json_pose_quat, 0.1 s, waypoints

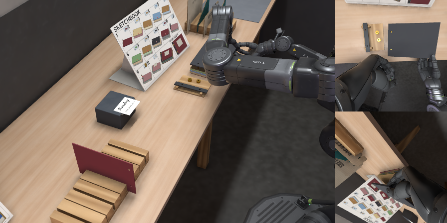R 630 -138 72, 80 57 18, 23 -3 -97, 2, tips 15 37 124, 19 54 125, 4 54 125, -12 53 121, -28 51 109. L 516 6 152, -30 -72 -62, -39 -50 77, 24, tips 15 -27 124, 21 -66 126, 4 -67 125, -13 -67 122, -27 -68 109. Base. Camera -339 1087 1016, 58 -48 -66, -64 -77 0
{"right": {"position": [0.630, -0.138, 0.072], "rotation": [0.652, -0.591, 0.249, -0.404], "gripper": 0.002, "thumb": [0.015, 0.037, 0.124], "index": [0.019, 0.054, 0.125], "middle": [0.004, 0.054, 0.125], "ring": [-0.012, 0.053, 0.121], "little": [-0.028, 0.051, 0.109]}, "left": {"position": [0.516, 0.006, 0.152], "rotation": [0.432, 0.866, -0.248, -0.048], "gripper": 0.024, "thumb": [0.015, -0.027, 0.124], "index": [0.021, -0.066, 0.126], "middle": [0.004, -0.067, 0.125], "ring": [-0.013, -0.067, 0.122], "little": [-0.027, -0.068, 0.109]}, "base": [0.000, 0.000, 0.000]}

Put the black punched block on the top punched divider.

{"right": {"position": [0.633, -0.137, 0.068], "rotation": [0.613, -0.643, 0.284, -0.361], "gripper": 0.005, "thumb": [0.015, 0.036, 0.124], "index": [0.019, 0.056, 0.126], "middle": [0.003, 0.055, 0.125], "ring": [-0.012, 0.054, 0.121], "little": [-0.028, 0.053, 0.109]}, "left": {"position": [0.505, 0.074, 0.156], "rotation": [0.393, 0.894, -0.216, -0.024], "gripper": 0.022, "thumb": [0.015, -0.028, 0.124], "middle": [0.004, -0.066, 0.126], "ring": [-0.012, -0.067, 0.122]}}
